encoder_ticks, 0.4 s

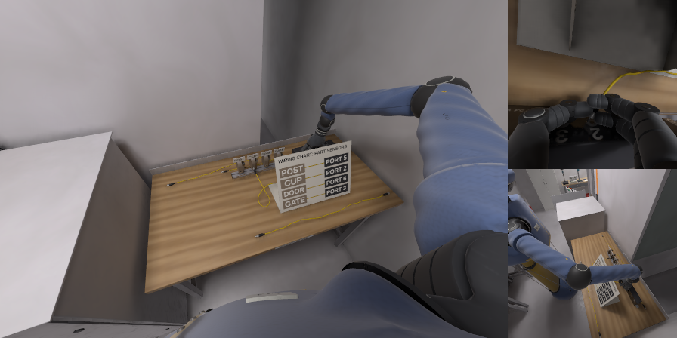R joints 88 50 -119 66 -61 26 10, 810 -555 55, -10 25 -96, -14 96 26, 0, tips 0 -11 159, 15 1 157, -15 13 161. Torso joints 887. Base. Head -15 48. Camera 133 -30 851, 64 -17 -75, -26 -97 0
3044,2620,689,2797,1352,2343,2160,0,0,-11,159,15,1,157,-15,13,161,887,0,0,2048,1877,2595

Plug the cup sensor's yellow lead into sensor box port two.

3046,2622,690,2802,1350,2341,2161,0,0,2,149,15,-3,155,-15,-3,153,887,0,0,2048,1878,2595
